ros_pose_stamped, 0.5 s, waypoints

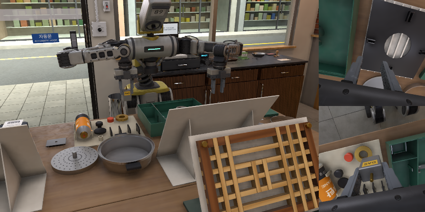R 303 -209 153, 0 0 -100, 1 100 0, 43. L 423 247 145, 0 0 -100, 1 100 0, 40. Base. Camera 1559 -443 564, -89 29 -36, 31 95 -1
right_pose: {position: {x: 0.3025, y: -0.2091, z: 0.1527}, orientation: {x: -0.004, y: -1.000, z: 0.001, w: 0.001}}
right_gripper: {position: 0.0434}
left_pose: {position: {x: 0.4232, y: 0.2474, z: 0.1447}, orientation: {x: 0.006, y: 1.000, z: 0.001, w: 0.000}}
left_gripper: {position: 0.0398}
base: {forward: 0.0000, left: 0.0000, turn_left: 0.000}

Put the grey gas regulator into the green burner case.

right_pose: {position: {x: 0.3077, y: -0.1148, z: 0.1473}, orientation: {x: -0.004, y: -1.000, z: -0.002, w: 0.000}}
right_gripper: {position: 0.0354}
left_pose: {position: {x: 0.4232, y: 0.2474, z: 0.1449}, orientation: {x: 0.006, y: 1.000, z: 0.000, w: 0.000}}
